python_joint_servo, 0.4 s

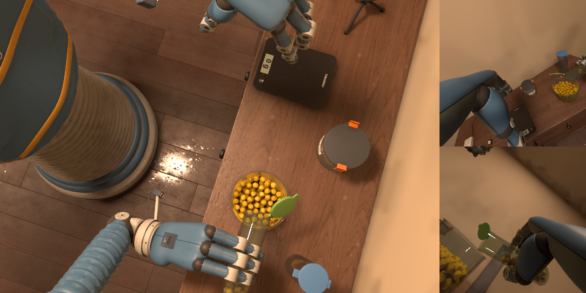R joints 94 25 27 105 -32 103 -42, 781 -235 174, 94 -6 -34, 34 18 92, 54, tips 27 32 198, 37 112 200, 7 112 199, -22 114 193. L joints 166 -8 4 118 10 -10 -1, 643 193 397, 0 0 -100, -100 0 0, 154, tips 26 17 196, 37 -167 198, 7 -168 200, -22 -169 194. Torso joints 319. Camera 700 -148 1159, -6 15 -99, 95 31 -1
right.servo_j([1.635, 0.443, 0.466, 1.839, -0.565, 1.793, -0.739])
right.gripper.move(0.054)
right.move_thumb(0.027, 0.032, 0.198)
right.move_index(0.037, 0.112, 0.200)
right.move_middle(0.007, 0.112, 0.199)
right.move_ring(-0.022, 0.114, 0.193)
left.servo_j([2.890, -0.141, 0.069, 2.057, 0.182, -0.178, -0.026])
left.gripper.move(0.154)
left.move_thumb(0.026, 0.017, 0.196)
left.move_index(0.037, -0.167, 0.198)
left.move_middle(0.007, -0.168, 0.200)
left.move_ring(-0.022, -0.169, 0.194)
torso.move(0.319)

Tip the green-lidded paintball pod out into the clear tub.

right.servo_j([1.648, 0.439, 0.451, 1.850, -0.565, 1.785, -0.757])
right.gripper.move(0.039)
right.move_thumb(0.027, 0.057, 0.194)
right.move_index(0.037, 0.097, 0.197)
right.move_middle(0.008, 0.107, 0.198)
right.move_ring(-0.022, 0.111, 0.193)
